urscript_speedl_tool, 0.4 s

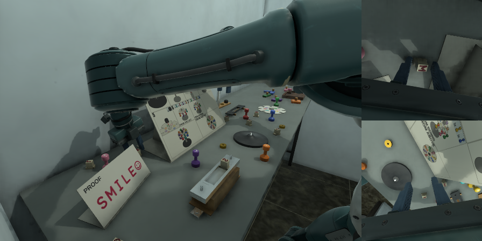R 182 172 782, 0 100 0, -55 0 83, 40. L -171 351 586, 17 97 19, 64 -26 72, 40. Base. Camera 374, -1 37 93, 100 2 0

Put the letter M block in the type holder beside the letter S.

speedl(in_tool([0.000, 0.000, 0.000, 0.00, 0.00, 0.00]), a=5) # right
rq_move(162) # right
speedl(in_tool([-0.001, 0.000, 0.002, 0.00, 0.00, 0.00]), a=5) # left
rq_move(237) # left
set_base([0.000, 0.000, 0.000])
